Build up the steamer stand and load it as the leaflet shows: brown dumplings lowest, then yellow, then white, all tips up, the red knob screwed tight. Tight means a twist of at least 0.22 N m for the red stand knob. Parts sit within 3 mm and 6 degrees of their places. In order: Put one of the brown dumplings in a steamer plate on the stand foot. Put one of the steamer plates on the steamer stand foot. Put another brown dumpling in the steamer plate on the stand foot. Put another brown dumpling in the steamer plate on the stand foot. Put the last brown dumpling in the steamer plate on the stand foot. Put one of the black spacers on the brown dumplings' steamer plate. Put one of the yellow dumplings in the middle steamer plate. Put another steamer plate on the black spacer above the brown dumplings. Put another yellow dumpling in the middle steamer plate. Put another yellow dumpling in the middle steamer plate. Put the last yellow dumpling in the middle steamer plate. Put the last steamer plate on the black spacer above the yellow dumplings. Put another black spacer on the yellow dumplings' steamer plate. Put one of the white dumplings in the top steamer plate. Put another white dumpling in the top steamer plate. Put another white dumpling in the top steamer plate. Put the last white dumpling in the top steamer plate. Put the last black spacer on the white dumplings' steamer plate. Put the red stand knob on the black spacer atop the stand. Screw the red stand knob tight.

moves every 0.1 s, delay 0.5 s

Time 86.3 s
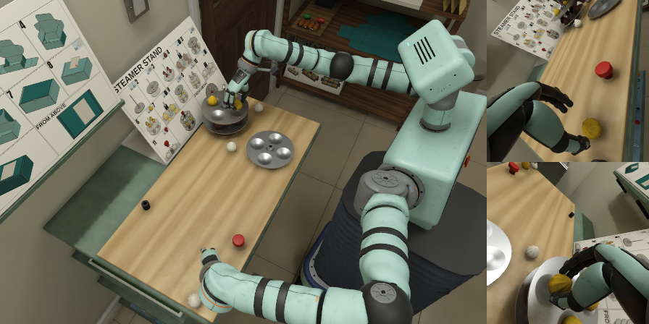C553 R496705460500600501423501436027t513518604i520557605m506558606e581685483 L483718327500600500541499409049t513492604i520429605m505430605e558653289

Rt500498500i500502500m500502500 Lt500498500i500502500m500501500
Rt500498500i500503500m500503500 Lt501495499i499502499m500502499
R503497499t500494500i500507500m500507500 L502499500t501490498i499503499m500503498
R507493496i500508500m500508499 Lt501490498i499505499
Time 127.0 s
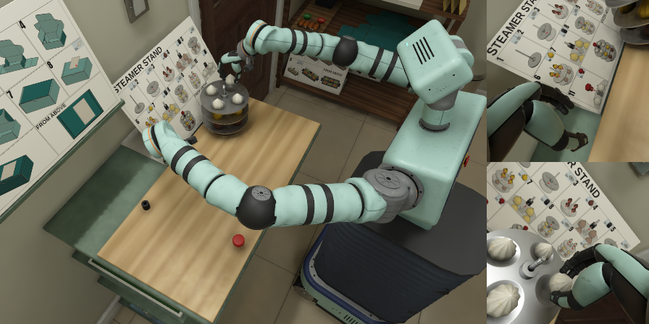C553 R490692477500600500412500547027t513519604i520558605m505559605e581670484 L440706406500600500553500415040t512487604i520434605m506434605e509661340

L496509486
L499505494
hold
hold
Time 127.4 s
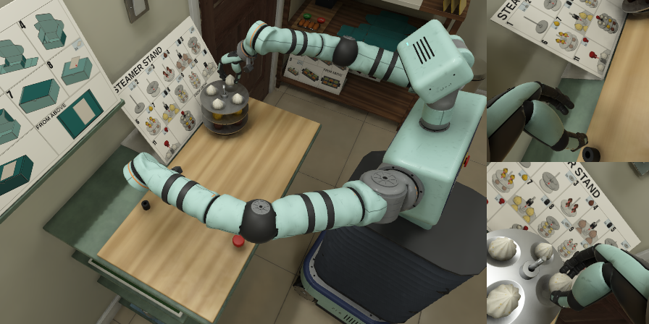C553 R490692476500600500412500547027t513519604i520558605m505559605e581670484 L432713388500600500553500415040t512487604i520434605m506434605e509666335

hold
hold
hold
R503498500 L504497501
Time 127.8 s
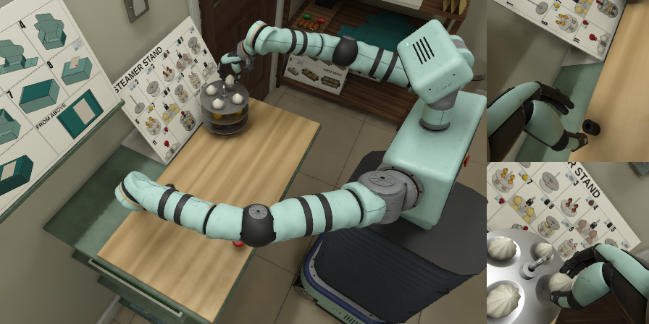C553 R490692477500600500412500547027t513519604i520558605m505559605e581671484 L429718380500600500553500415040t512487604i520434605m506434605e509670335

hold
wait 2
R503505500 L502504500
R503511500t501512497i499495499m500493498 L501512500
R502512501 L501517501
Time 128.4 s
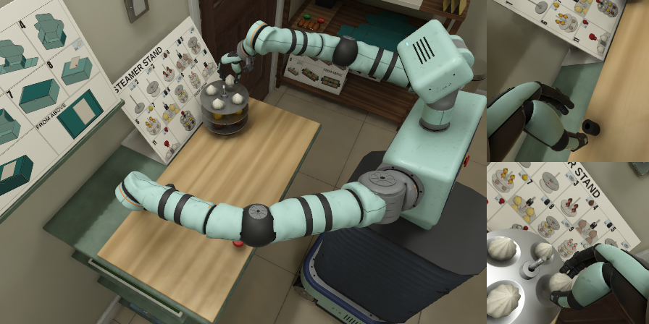C553 R490692477500600500412500547027t513519604i520558605m505559605e581670484 L429718380500600500553500415040t512487604i520434605m506434605e509670335

R502509500t501509498i499497499m500495498 L502520501500501500500t500497500i500503500m500502500
R502505500t500503500i500499500m500498500 L502517500t500492500i500508500m500508500
Rt500499500i500501500m500501500 L502511500t500488500i500512500m500511500
R503499500t500499500i500501500m500501500 L503504500t500489500i500512500m500511500
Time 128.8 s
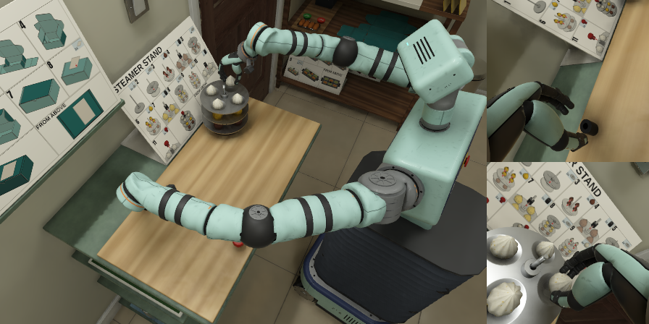C553 R491694476500600500412500547027t513519604i520558605m505559605e581671485 L429720380500600500553500415040t512487604i520434605m506434605e509670335

Rt500498500i500502500m500502500 Lt500489500i500511500m500511500
Rt500498500i500503500m500503500 Lt500498499i500502499m499501500
R503497501t500494500i500506500m500506500 Lt501494498i499502499m499501499
R506493505i500506500m500506500 Lt502489496i499504498m499502498
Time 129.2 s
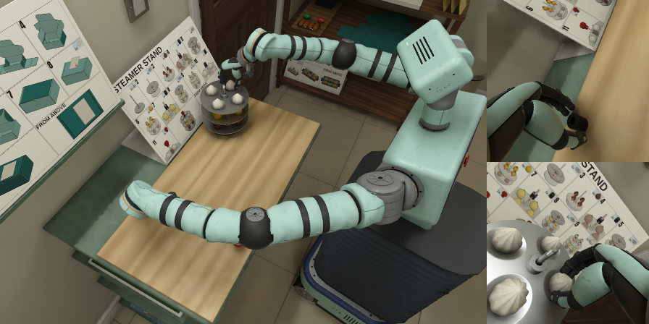C553 R490698477500600500412500547028t513519604i520559605m505560606e581674485 L429728381500600500553500415031t512483605i520439605m506439605e508675336

R512488511i500505500 L503496501i499505498
R521488521 L506489506t501489497i499507498m500505498
R528490530 L510482512i499508498
R533492535 L516476521t501491497
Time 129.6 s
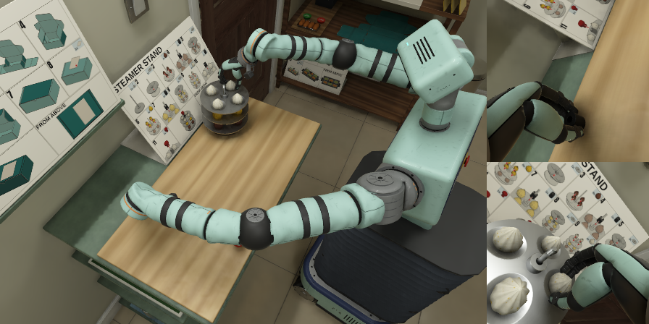C553 R491698477500600500412500547033t513516604i520561605m505562606e581674486 L429729380500600500553500415016t512476605i521447606m505447605e508675336

R535494537 L521472530m500504499
R535495538 L525471535500501500500t501490497i498507498
R535496539 L527471538
R535497538 L527472539500502500500
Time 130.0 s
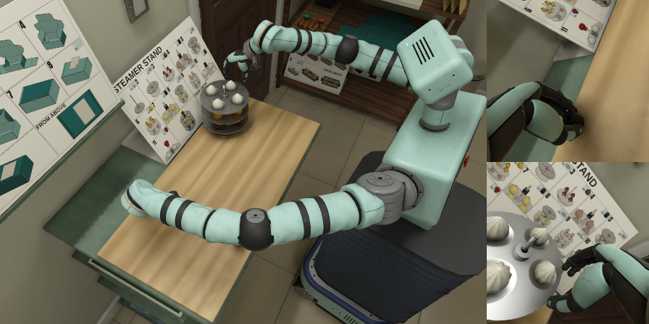C553 R497694483499600500412499547043t513512604i520567605m505567606e585674492 L430727382500600500553500415014t513473604i520446605m505447604e509674335

R535499538 L527473539501503500500
R535499539 L528474540501503499500
R535499538 L528475540500502499500e497487519
R533499536 L528475541500502500500e498485521
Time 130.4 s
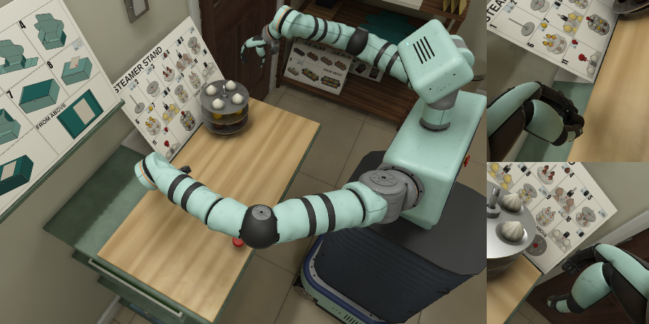C553 R513692502499600500412499547043t513512604i520567605m505568606e600678510 L441714398499600499552500415014t512474604i520447605m505447605e510665333

R529499532 L528476541500503500500
R523498524 L528477540500503500500
R516499516 L528478540501503500500
R508498507 L528479541501503500500
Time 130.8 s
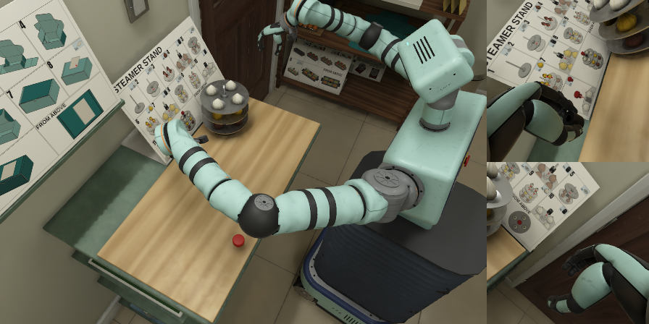C553 R526692516499600500412499547043t513512604i520567605m505568606e612680518 L451704413500600500549500413014t512474604i520447605m505447605e510661336

R503498502 L528480541
L529482541500502500500e503488534
R501499499 L529483541
L528485540501502500500
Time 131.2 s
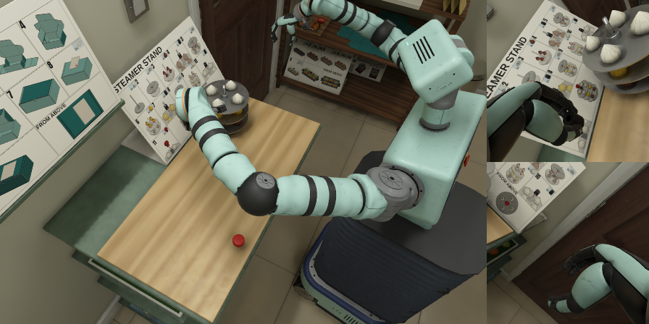C553 R537692529499600500412499547043t513512604i520567605m505568606e624681523 L463695431500600500546500411014t512474604i520447605m505447605e509655345

L526488537
L521492529
L515496519
L507497509
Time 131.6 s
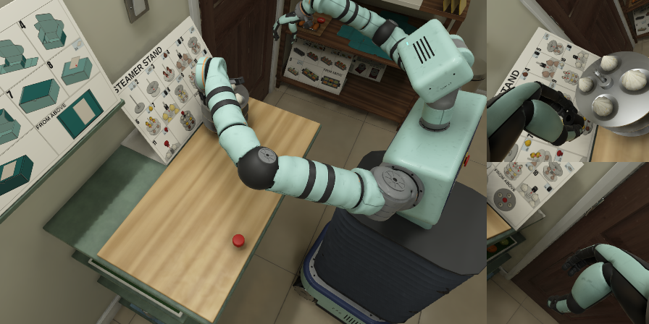C553 R538692530500600500412500547043t513512604i520567605m505568606e626681524 L475687450500600500543500410014t512474604i520447605m505447605e510650358

hold
hold
L501499498
hold
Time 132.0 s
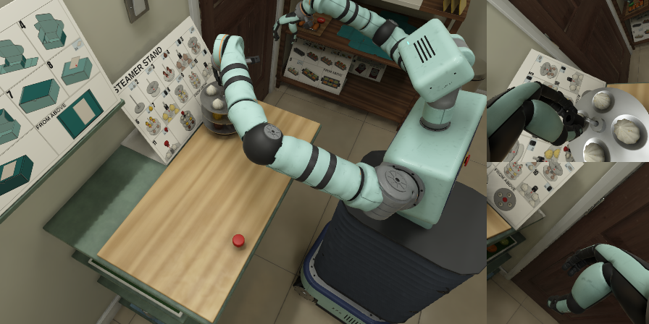C553 R538693531500600500412500547043t513512604i520567605m505568606e626681524 L485683465500600500542500409014t512474604i520447605m505447605e512647371

hold
R500498498 L500499498
L500499497
hold
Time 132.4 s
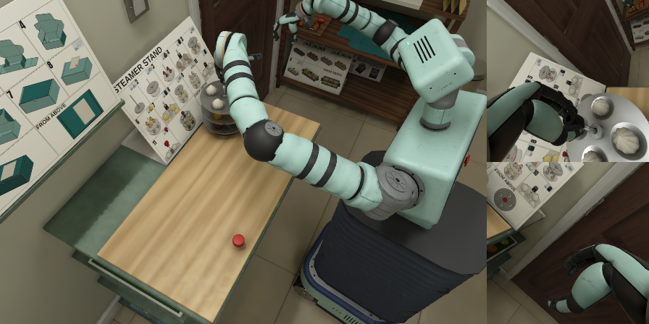C553 R538692530500600500412500547043t513512604i520567605m505568606e626681524 L486683466500600500542500409014t512474604i520447605m505447605e513647373

hold
hold
L501500499
L501502498503500500500
L502503497505500500500t500491498
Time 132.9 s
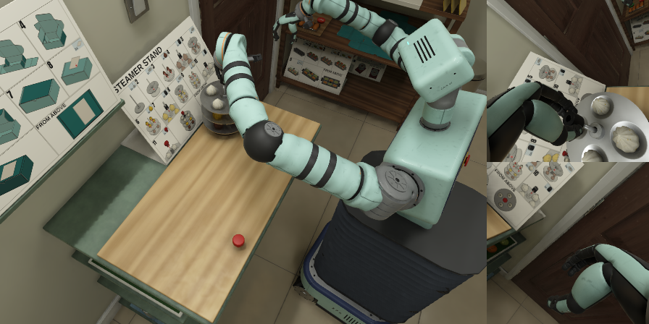C553 R538692530500600500412500547043t513512604i520567605m505568606e626681524 L485683466500600500541500409014t512474604i520447605m505447605e513647373

L501503496504500500500
L501504497
L501504499
L501504500
L501504499
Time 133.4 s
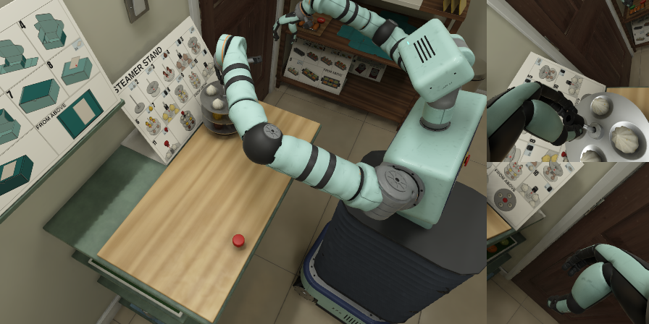C553 R538692530500600500412500547043t513512604i520567605m505568606e626681524 L486684466500600503542503409014t512474604i520447605m505447605e512648372

L501504499
L501503499
L501503499
L501503499
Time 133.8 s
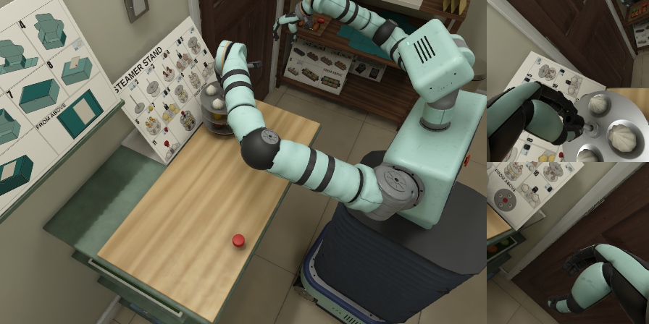C553 R538692530500600500412500547043t513512604i520567605m505568606e626681524 L486686466500600506541505409014t512474604i520447605m505447605e511649369

L501502499
L501501499
hold
hold
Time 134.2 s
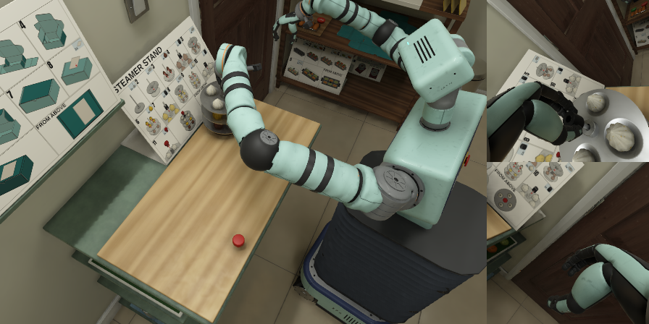C553 R538692530500600500412500547043t513512604i520567605m505568606e626681524 L486689466500600506541505409014t512474604i520447605m505447605e511650369

L502503498e500500502
L502507499
L501507499
R500498499 L500505499t501493498i499505498
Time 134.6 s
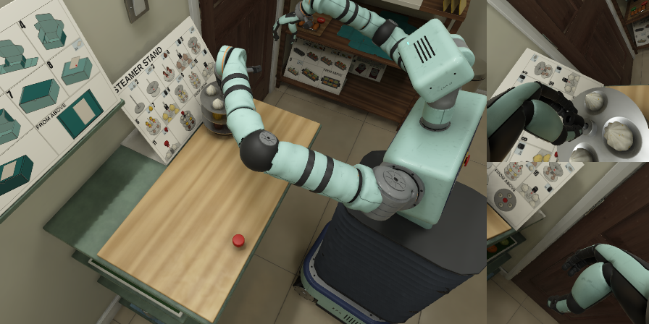C553 R538692530500600500412500547043t513512604i520567605m505568606e626681524 L486690466500600506541505409014t512474604i520447605m505447605e511651369

L501503499t500497499i500502499m500501499
Lt500501500i500499500m500499500
L501499498t500501500i500498500m500498500
Lt500502500i500498500m500498500
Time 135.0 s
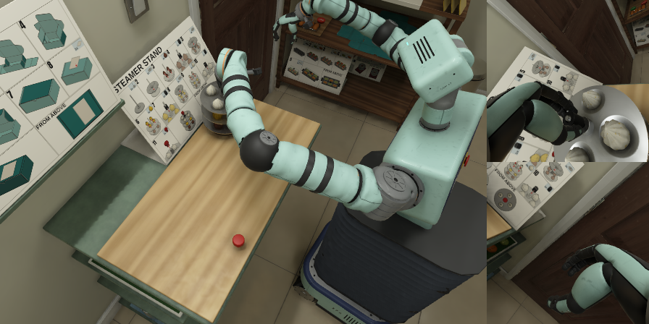C553 R538692530500600500412500547043t513512604i520567605m505568606e626681524 L486692466500600506541505409014t512474604i520447605m505447605e511651369

Lt500502500i500498500m500497500
L501497499t500506500i500494500m500494500
L501489498t501508500i500492500m500492500
L502479495
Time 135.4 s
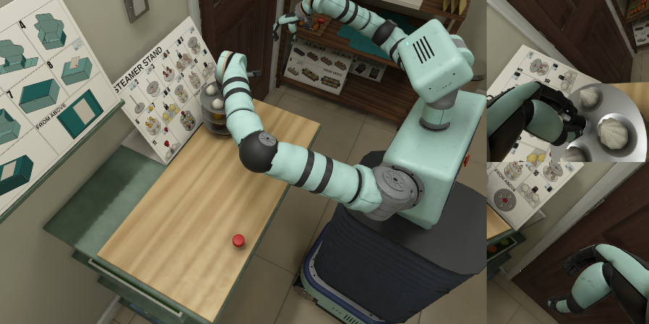C553 R538692530500600500412500547043t513512604i520567605m505568606e625681524 L486694466500600506542505409016t511475604i520446605m505447605e510651369

L503473487
L503473478
L504480466500501500500t501507500i500494500m500494500
L505490457499502500500t501508500i500493500m500492500
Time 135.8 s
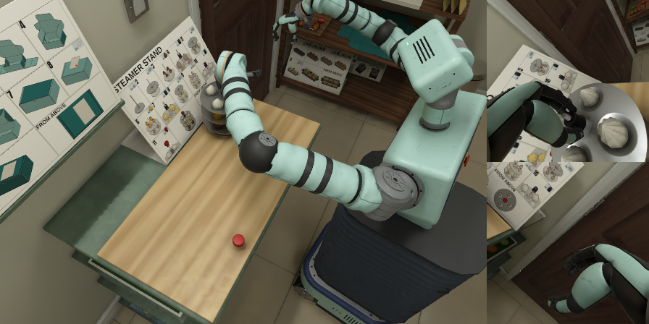C553 R538692530500600500412500547043t513512604i520567605m505568606e625681524 L486692465500600505541505409027t511480604i520440605m505440605e510651369

L505499452499503500500
L506506450499504499500
L506511449498504499500e507505455
L506513450498504499500
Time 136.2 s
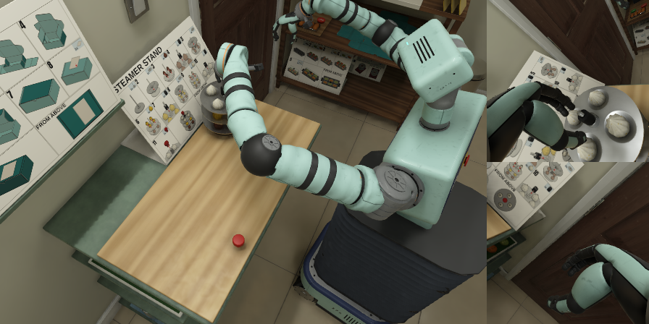C553 R538692530500600500412500547043t513512604i520567605m505568606e625681524 L487683459500600506541506409035t512484604i520437605m505437605e511647364

L506516451498504499500
L506517452499504500500
L506518452499504500500
L506518452498504499500
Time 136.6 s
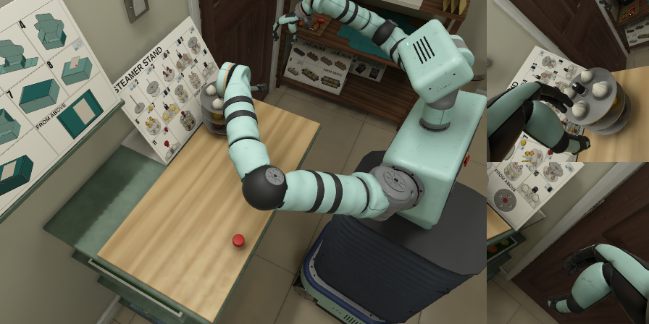C553 R538692530500600500412500547043t513512604i520567605m505568606e625681524 L489685435499600505536505407049t513492604i520430605m505429605e513648339

L506519452498504499500
L506519452498505499500
L506519452498505499500
L506519453498504500500
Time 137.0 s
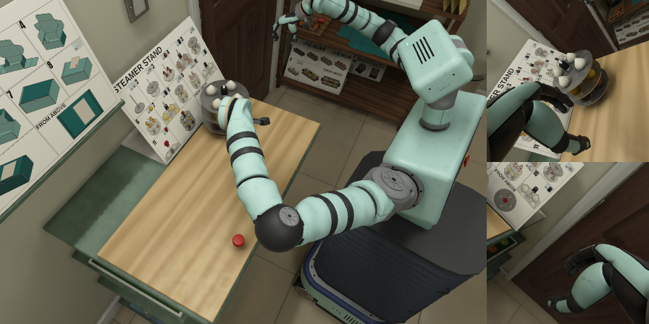C553 R538692530500600500412500547043t513512604i520567605m505568606e625681524 L491691417499600504532504405049t513492604i520430605m505429605e518651324

L506519453499504500500
L506518452499504499500
L507517452498503499500
L506516452498503500500e527504483
